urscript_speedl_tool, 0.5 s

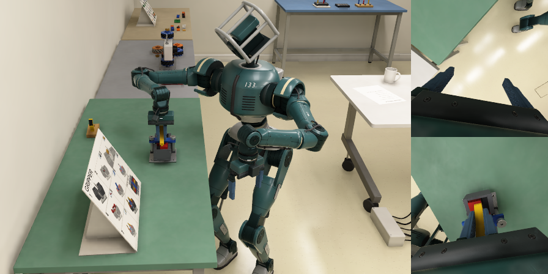R -182 919 1744, 0 100 2, -100 0 -6, 17. L 148 871 1274, 0 100 0, 80 0 60, 110. Base. Camera 1046, 1 46 89, 100 -1 0

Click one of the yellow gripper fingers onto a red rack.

speedl(in_tool([0.001, -0.001, 0.018, 0.00, 0.00, 0.00]), a=5) # right
rq_move(240) # right
speedl(in_tool([0.000, 0.000, 0.000, 0.00, 0.00, 0.00]), a=5) # left
rq_move(0) # left
set_base([0.000, 0.000, 0.000])
